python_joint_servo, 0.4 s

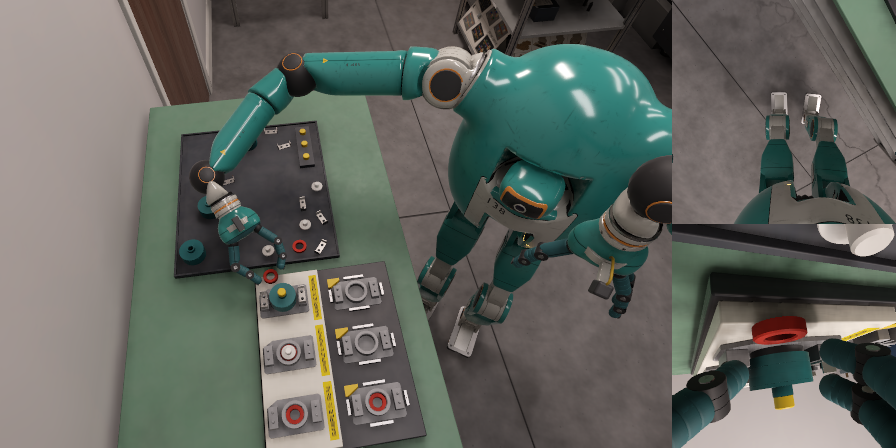R joints 35 82 -37 71 -30 67 1, 484 -419 62, 32 78 -54, -89 43 10, 41, tips 0 -29 146, 12 29 147, -12 28 147. L joints 109 52 -53 109 -66 109 -2, 363 85 307, 0 0 -100, 0 -100 0, 126, tips 0 75 145, 12 -74 147, -12 -74 147. Torso joints 470. Base. Camera 779 -90 916, -47 -26 -85, -49 87 1
right.servo_j([0.605, 1.434, -0.644, 1.237, -0.523, 1.173, 0.025])
right.gripper.move(0.041)
right.move_thumb(0.000, -0.029, 0.146)
right.move_index(0.012, 0.029, 0.147)
right.move_middle(-0.012, 0.028, 0.147)
left.servo_j([1.899, 0.906, -0.921, 1.900, -1.155, 1.909, -0.041])
left.gripper.move(0.126)
left.move_thumb(0.000, 0.075, 0.145)
left.move_index(0.012, -0.074, 0.147)
left.move_middle(-0.012, -0.074, 0.147)
torso.move(0.470)
base.move(0.000, 0.000, 0.000)

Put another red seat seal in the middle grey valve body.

right.servo_j([0.599, 1.409, -0.650, 1.217, -0.532, 1.167, 0.008])
right.move_index(0.012, 0.028, 0.147)
right.move_middle(-0.012, 0.029, 0.147)
